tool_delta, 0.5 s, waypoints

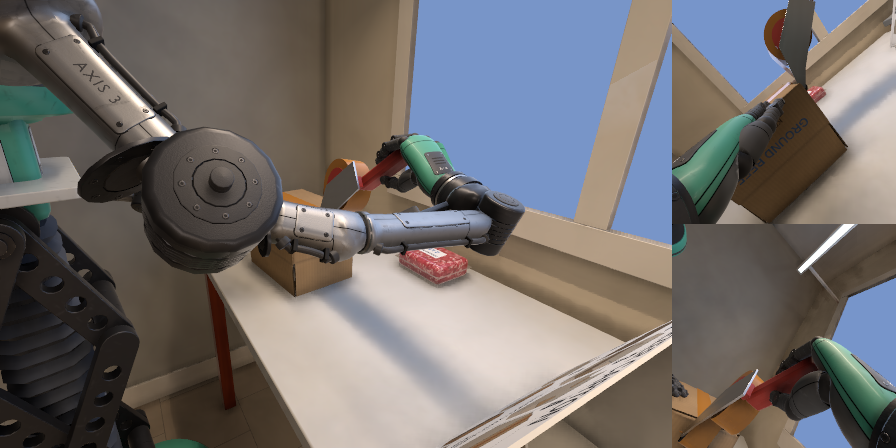R 87 111 585, -40 35 85, -15 -94 31, 17, tips 17 30 124, 21 62 125, 4 61 125, -12 55 120, -28 60 109. L -205 307 726, 45 88 17, -82 48 -32, 31, tips 55 -104 74, 26 -144 96, 4 -155 101, -18 -145 97, -39 -122 84. Base. Camera 435, 0 34 94, 100 -1 0

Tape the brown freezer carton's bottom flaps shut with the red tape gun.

R505532540526498495484t502534486i500482492m501490495r501498500l500501500 L500506506495501500485t500500500i502507507m500503502r501504505l500502501 B500500500
